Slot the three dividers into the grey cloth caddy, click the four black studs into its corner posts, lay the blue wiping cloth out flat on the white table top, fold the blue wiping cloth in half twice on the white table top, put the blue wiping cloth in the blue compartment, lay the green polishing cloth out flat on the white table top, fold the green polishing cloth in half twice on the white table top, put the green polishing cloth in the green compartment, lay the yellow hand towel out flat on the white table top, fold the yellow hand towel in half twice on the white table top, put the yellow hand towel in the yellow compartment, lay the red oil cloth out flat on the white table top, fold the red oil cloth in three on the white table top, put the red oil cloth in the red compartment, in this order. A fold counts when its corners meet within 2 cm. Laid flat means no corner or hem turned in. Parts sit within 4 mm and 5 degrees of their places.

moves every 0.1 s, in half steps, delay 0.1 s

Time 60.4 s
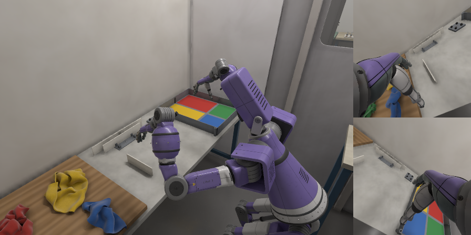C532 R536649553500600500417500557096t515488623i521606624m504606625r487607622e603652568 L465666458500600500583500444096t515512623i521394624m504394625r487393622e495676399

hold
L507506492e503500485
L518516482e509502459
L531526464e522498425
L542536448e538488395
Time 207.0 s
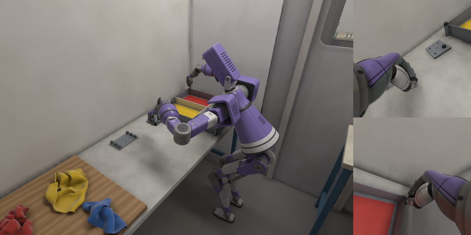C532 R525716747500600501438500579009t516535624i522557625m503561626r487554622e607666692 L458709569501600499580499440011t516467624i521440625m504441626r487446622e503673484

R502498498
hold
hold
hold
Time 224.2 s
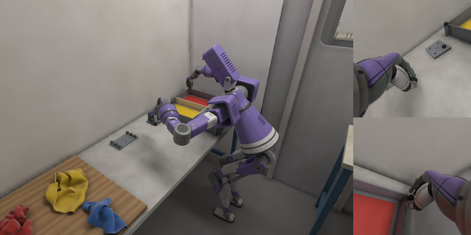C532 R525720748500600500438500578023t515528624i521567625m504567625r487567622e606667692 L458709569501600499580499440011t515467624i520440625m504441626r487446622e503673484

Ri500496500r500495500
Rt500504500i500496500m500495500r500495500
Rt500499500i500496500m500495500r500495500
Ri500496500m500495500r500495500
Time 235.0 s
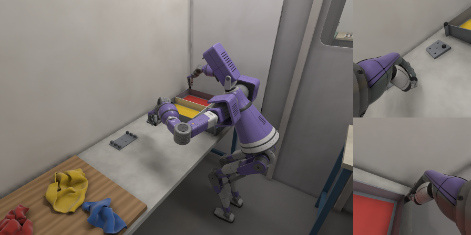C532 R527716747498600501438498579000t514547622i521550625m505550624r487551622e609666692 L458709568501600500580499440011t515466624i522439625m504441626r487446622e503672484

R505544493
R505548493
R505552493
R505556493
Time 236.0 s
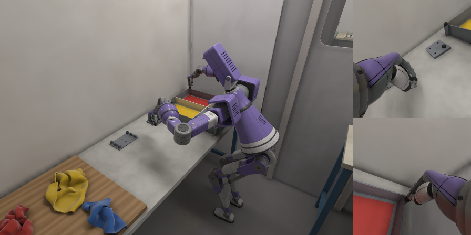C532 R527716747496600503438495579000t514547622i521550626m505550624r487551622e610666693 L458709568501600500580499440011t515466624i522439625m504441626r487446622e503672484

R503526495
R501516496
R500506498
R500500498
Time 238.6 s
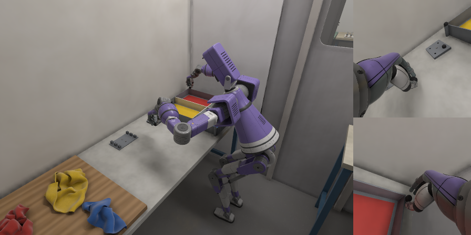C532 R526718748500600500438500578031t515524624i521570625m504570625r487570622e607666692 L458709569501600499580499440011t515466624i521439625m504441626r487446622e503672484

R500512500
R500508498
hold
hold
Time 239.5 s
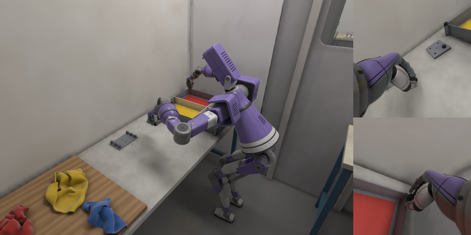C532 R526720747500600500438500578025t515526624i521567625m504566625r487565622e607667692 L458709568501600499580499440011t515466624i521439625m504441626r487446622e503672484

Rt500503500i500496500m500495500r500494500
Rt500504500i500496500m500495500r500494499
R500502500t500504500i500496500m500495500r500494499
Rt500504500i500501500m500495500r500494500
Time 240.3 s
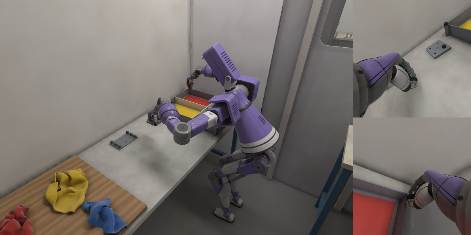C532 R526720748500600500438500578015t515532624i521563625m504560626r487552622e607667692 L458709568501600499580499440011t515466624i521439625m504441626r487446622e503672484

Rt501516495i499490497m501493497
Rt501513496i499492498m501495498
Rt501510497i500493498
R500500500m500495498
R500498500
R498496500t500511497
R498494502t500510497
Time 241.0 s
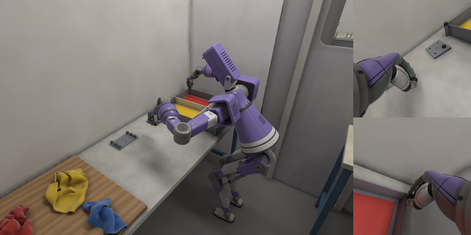C532 R526720748500600500438500578012t515533624i522562625m504558625r487554622e607667692 L458709569501600499580499440011t515466624i521439625m504441626r487446622e503672484

R498492500
R500490500t501512496i499493498
R500490500t501514496i499492498 Lt501482494
R500488500t501516495i499490497m500494498
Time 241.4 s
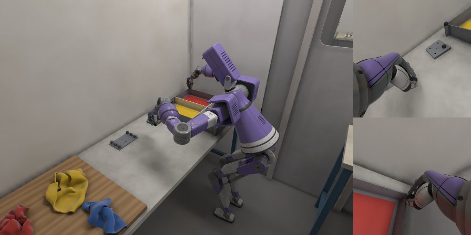C532 R526720748500600500438500578012t515533624i521562625m504558625r487554622e607667692 L457709569501600499580499440011t515466624i521439625m504441626r487446622e503672484

hold
Rt501513496i499491497r500499500
Rt500511497i499492498m501495498
hold
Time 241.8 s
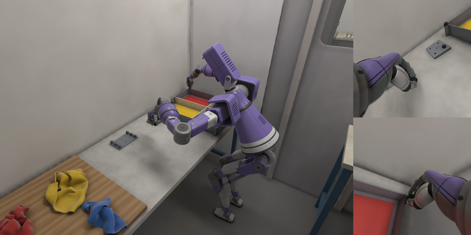C532 R526718748500600500438500578011t515533624i521562625m503557626r487554622e607666692 L458709569501600499580499440011t514467624i521440625m504441626r487446622e503672484

hold
hold
R500500500t501517494i500490496m500494497
R500496500t501519493i500489496
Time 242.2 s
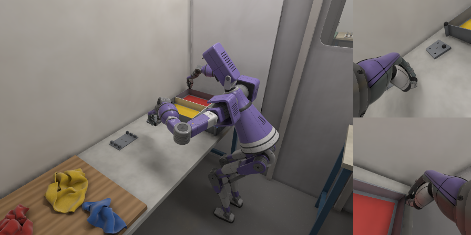C532 R526718748500600500438500578012t515532624i521561626m504558626r487553621e607666692 L458709569501600499580499440011t514467624i521440625m504441626r487446622e503672484

R500494500m501493497
R498492500
R498492500t502518494i499488496m501493497
R500492500
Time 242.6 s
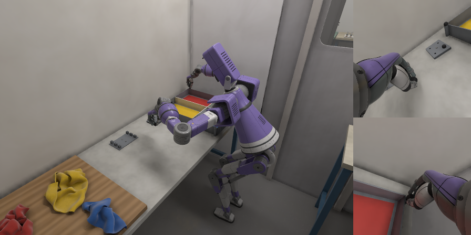C532 R526717748500600500438500578011t515533624i522561625m504558626r487553621e607666692 L458709569501600499580499440011t514467624i521440625m504441626r487446622e503672484

R500494500
R500494500
hold
hold
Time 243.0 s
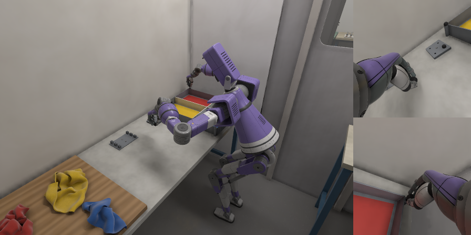C532 R526716748500600500438500578011t515533624i522561625m504558626r487553621e607665692 L458709569501600499580499440011t514467624i521440625m504441626r487446622e503672484

hold
R502504502
R502506502
R500508500 Lt503481494i500512496m500508497
R500506500
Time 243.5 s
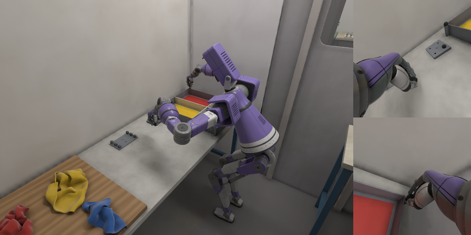C532 R526716748500600500438500578011t515533624i522561625m504558626r487553621e607666692 L458709569501600499580499440011t514467624i521440625m504441626r487446622e503672484

R500506500
R500506502
hold
R500502500
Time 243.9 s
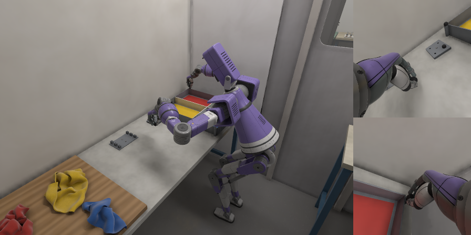C532 R526718748500600500438500578011t515533624i522561625m504558626r487553621e607666692 L458709569501600499580499440011t515467624i522440625m504441626r487446622e503672484

hold
hold
R500502500t503518494
R500504500
R500506500
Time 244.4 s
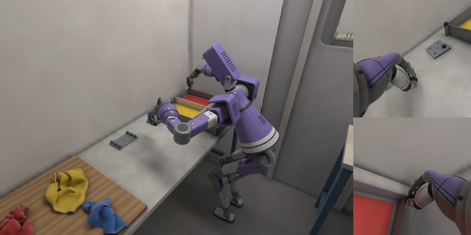C532 R526718748500600500438500578011t515533624i522561625m504558626r487553621e607666692 L458709568501600499580499440011t515467624i522440625m504441626r487446622e503672484

R500506500t503520493i498487495
Rt503522492i498486495m500492497
Rt503520493i499487496
Rt503518494i499488496m501493497
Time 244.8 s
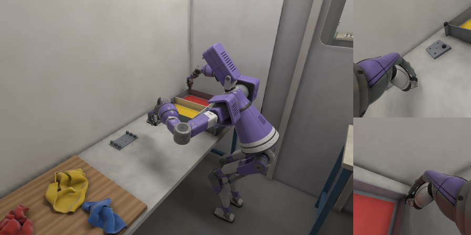C532 R526719748500600500438500578011t515533624i521561625m504557626r487553621e607667692 L458709569501600499580499440011t515467624i522440625m504441626r487446622e503672484

hold
Rt502518494
R500504500
hold
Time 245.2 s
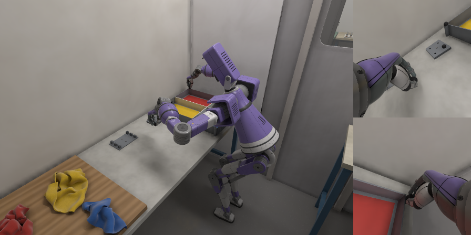C532 R526719748500600500438500578011t516533624i521561626m504557626r487553621e607667692 L458709569501600499580499440011t515467624i522440625m504441626r487446622e503672484

R500504502
hold
hold
R500502500t501519494m500494497
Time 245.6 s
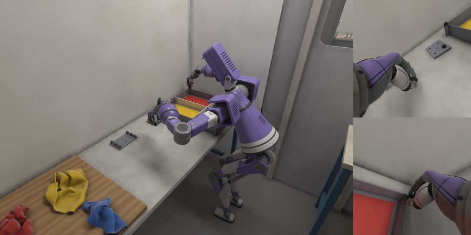C532 R526719748500600500438500578011t516533624i521561626m504557626r487553621e607667692 L458709568501600499580499440011t515467624i522440625m504441626r487446622e503672484

R500504500
R500504500
Rt500519493
Rt501521492i500486495m500493497
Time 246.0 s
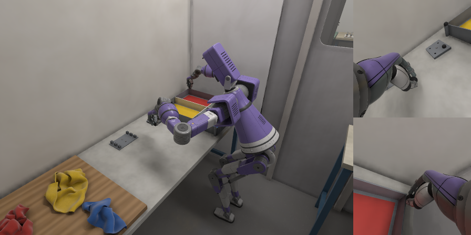C532 R526720748500600500438500578011t516533624i521561626m504557625r487553621e607667692 L458709568501600499580499440011t515467624i522440625m504441626r487446622e503672484

Rt500519493i500488495m500494497
Rt501522491i499485494m501493496
R500506500t502525490i499484494m501492496
R500508502t501518494i499488496m501494498
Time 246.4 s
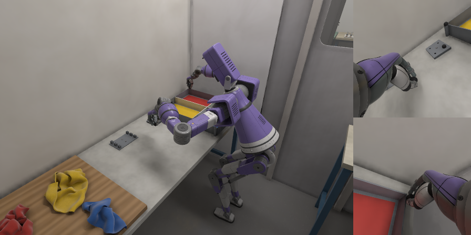C532 R526720748500600500438500578011t515533624i521561625m504557625r487553621e607667692 L458709568501600499580499440011t515467624i522440625m504441626r487446622e503672484

Rt502521492i499487495m501493497
Rt502524491i499485495m501493497
R500506502t502527489i499484494m501492496
hold
Rt502525490i498485494
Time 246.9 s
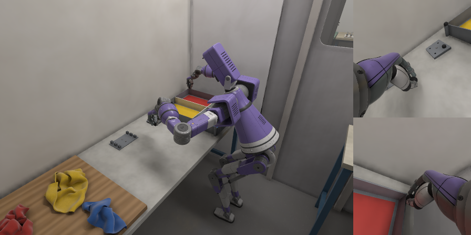C532 R526720748500600500438500578010t515533624i522560625m504557625r487553621e607667692 L458709568501600500580499440011t515467624i522440625m504441626r487446622e503672484

Rt502524491m500493497
Rt501518494i499489496m500495498
Rt500506498i500496499m500498499
R498504500t500499500i501500500m501500500
R500502500t500499500i500501500m500501500r500502500
Rt500501500r500501500
R500500500t500501500i500501500m500501500r500502500
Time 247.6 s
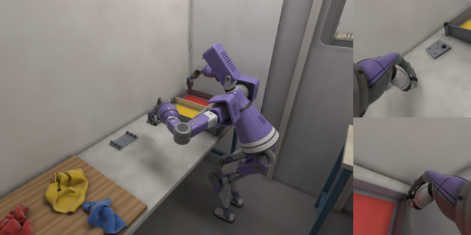C532 R526720748500600500438500578014t515531624i522562625m504558625r487554621e607667692 L458709569501600499580499440011t515467624i522440625m504441626r487446622e503672484

Rt500497500i500504500m500504500r500504500
Rt500491500i499510500m501511500r500514500
Rt500491500i499508500m500513500
Rt500496500i499503500m500508500r500510500
Rm499502500r500505500
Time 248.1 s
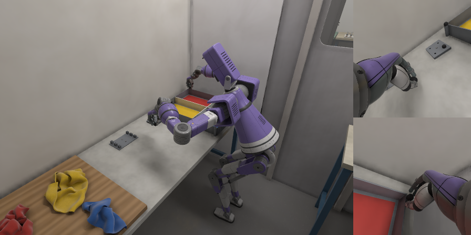C532 R526720748500600500438500578030t515524624i522570626m505567625r487565622e607667692 L458709569501600499580499440011t515467624i522440625m504441626r487446622e503672484

Rt500502500r500502500
Rm500499500
hold
hold
R500490500
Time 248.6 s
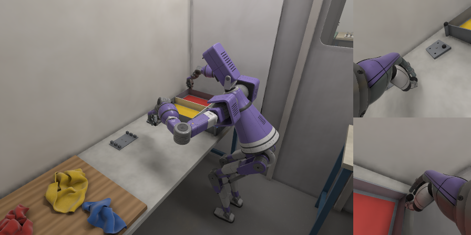C532 R526720748500600500438500578030t515524624i521569625m504569625r487570622e607667692 L458709569501600499580499440011t515467624i522440625m504441626r487446622e503672484

R502478498
R502472498
R502474498
R500484498
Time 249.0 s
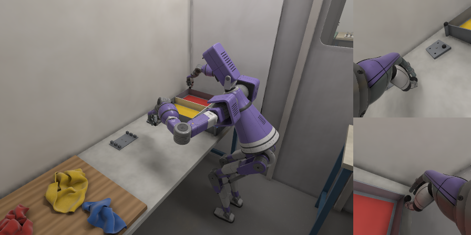C532 R526716748500600500438500579030t515524624i521569625m504569625r487570622e608666692 L458709568501600499580499440011t515467624i522440625m504441626r487446622e503672484

hold
hold
Rt500503500i500497500m500497500r500497500 Lt504481493i498512496m501508496
Rt500505500i500495500m500495500r500495500
Ri500494500m500495500r500495500
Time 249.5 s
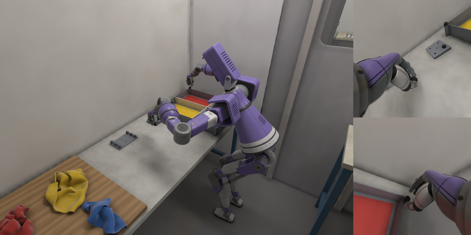C532 R526714747500600500438500578029t516525624i521569626m504569625r487569622e608665692 L458709569501600499580499440011t515467624i522440625m504441626r487446622e503672484

Rt499505500i500494500m500495500r500495500
Rt499504500i500494500m500495500r500495500
Rt500504500i500494500m500495500r500495500 Lt501482493
Rt500504500i500494500m500495500r500495500
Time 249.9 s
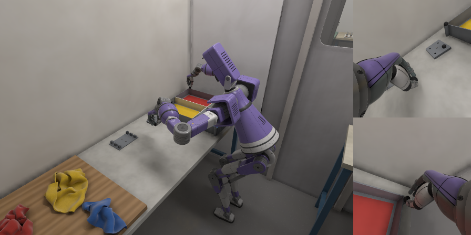C532 R526714747500600500438500578016t515531624i521561626m504562625r487563622e608665692 L458709569501600499580499440011t517466624i521439625m504442625r487446622e503672484

Rt500505500i500494500m500495500r500495500
Rt500505500i500494500m500495500r500495500
Rt500505500i500495500m500494500r500495500
Rt500505500m500494500r500495500 Lt500481494m501507497
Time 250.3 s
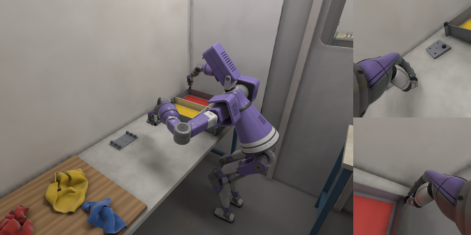C532 R526714747500600500438500578004t515536625i521554626m504556626r487556622e608665692 L458709569501600499580499440011t517467624i521439625m504442625r487446622e503672484

Rt500505500
Rt500504499i499496499m500498499
Rt501512496i499492497m500496498
Rt502520491i499487494m500494497r500499500
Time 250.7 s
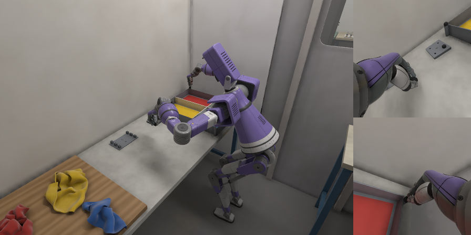C532 R526714747500600500438500578000t515541625i521552626m504550625r487552622e608665692 L458709569501600499580499440011t516467625i521440625m504442626r487446622e503672484

Rt504531483i498481490m501491495
Rt505533482i497480490m501491495
Rt506532481i496479489
R500506500t506530482e500494500
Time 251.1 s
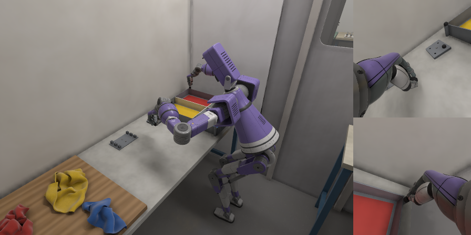C532 R526714747500600500438500578000t514546622i522550625m505549625r487551622e608665692 L458709569501600499580499440011t516467625i521440625m504441626r487446622e503672484

R502512500
R500508500 Lt500481493
hold
R500502500
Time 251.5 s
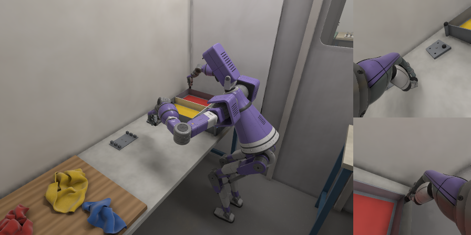C532 R526716747500600500438500578000t514547622i522550625m505549625r487551622e608665692 L458709569501600499580499440011t516467625i521440625m504441626r487446622e503672484

hold
hold
R500502500
R500506500
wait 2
R502508500
